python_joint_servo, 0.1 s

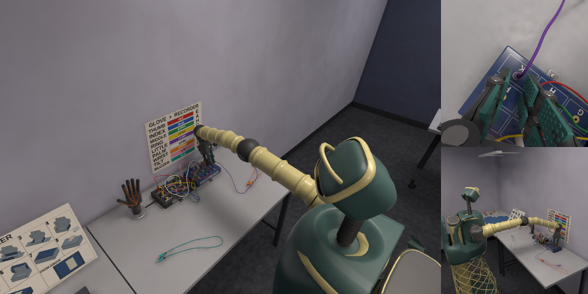R joints 98 -1 -23 31 14 -84 148, 980 -340 85, -28 -12 -95, -39 92 0, 22. Torso joints 655. Base. Camera -9 565 1152, 58 -58 -58, -70 -72 3
arm.servo_j([1.715, -0.009, -0.400, 0.546, 0.251, -1.472, 2.574])
arm.gripper.move(0.022)
torso.move(0.655)
base.move(0.000, 0.000, 0.000)

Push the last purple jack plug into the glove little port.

arm.servo_j([1.763, -0.014, -0.403, 0.571, 0.247, -1.497, 2.567])
